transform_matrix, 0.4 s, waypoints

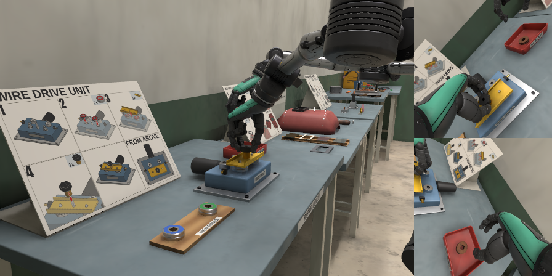R 680 -36 142, 1 0 -100, 67 74 1, 46, tips 15 16 125, 24 78 126, 6 77 126, -10 41 66, -21 39 59. L 522 213 102, -1 1 -100, -100 10 1, 23, tips 17 -28 124, 24 -67 125, 6 -66 125, -10 -40 58, -21 -40 52. Base. Camera 57 1016 319, 58 -79 -20, -80 -59 0
right matrix: -0.743 0.669 0.007 0.680 0.669 0.743 0.001 -0.036 -0.004 0.006 -1.000 0.142; gripper: 0.046; thumb: 0.015 0.016 0.125; index: 0.024 0.078 0.126; middle: 0.006 0.077 0.126; ring: -0.010 0.041 0.066; little: -0.021 0.039 0.059
left matrix: -0.097 -0.995 -0.008 0.522 -0.995 0.097 0.005 0.213 -0.005 0.008 -1.000 0.102; gripper: 0.023; thumb: 0.017 -0.028 0.124; index: 0.024 -0.067 0.125; middle: 0.006 -0.066 0.125; ring: -0.010 -0.040 0.058; little: -0.021 -0.040 0.052
base: 0.000 0.000 0.000

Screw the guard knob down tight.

right matrix: -0.742 0.670 0.003 0.680 0.670 0.742 0.000 -0.037 -0.002 0.002 -1.000 0.139; gripper: 0.047
left matrix: -0.706 -0.708 0.002 0.523 -0.708 0.706 0.002 0.213 -0.003 0.000 -1.000 0.101; gripper: 0.008; thumb: 0.016 -0.053 0.115; index: 0.022 -0.054 0.121; middle: 0.006 -0.055 0.120; ring: -0.010 -0.041 0.057
